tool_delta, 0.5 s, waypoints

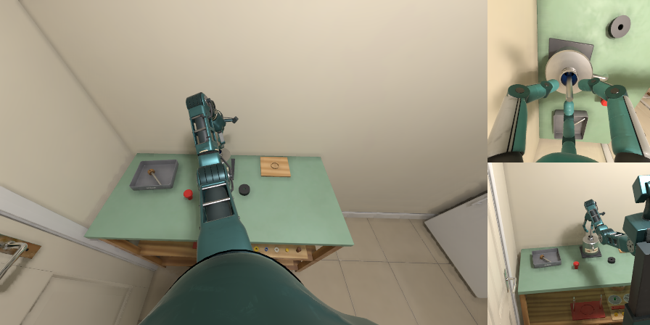R -126 515 572, 0 100 0, -39 0 -92, 37, tips 0 -27 152, 23 13 152, -24 14 152. Base. Camera 714, 0 75 66, 100 0 0

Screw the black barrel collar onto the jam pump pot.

R576533503500500499534t500483500i516508500m485508500 B500500500
